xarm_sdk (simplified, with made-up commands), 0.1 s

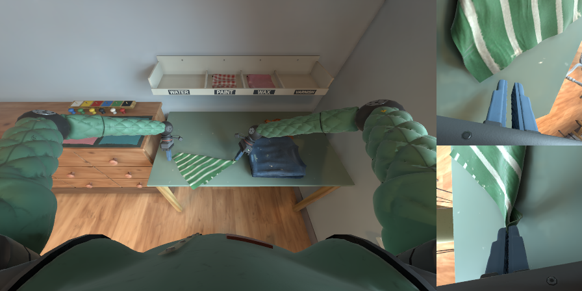R 663 -123 808, -38 49 -79, 92 11 -38, 2. L 671 331 787, -56 0 -83, -83 0 56, 8. Base. Head 0 52. Camera 142 1 1621, 61 0 -79, 0 -100 0
right.set_servo_cartesian([662.7, -122.8, 807.6, -154.1, -29.2, 83.3])
right.set_gripper_position(15)
left.set_servo_cartesian([671.3, 331.2, 787.0, 145.9, -0.1, -90.0])
left.set_gripper_position(62)
base.move(0.0, 0.0, 0.0)
head.move(0.0, 51.9)

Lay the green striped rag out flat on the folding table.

right.set_gripper_position(22)
left.set_servo_cartesian([672.0, 333.8, 787.9, 146.7, 0.1, -90.0])
left.set_gripper_position(163)
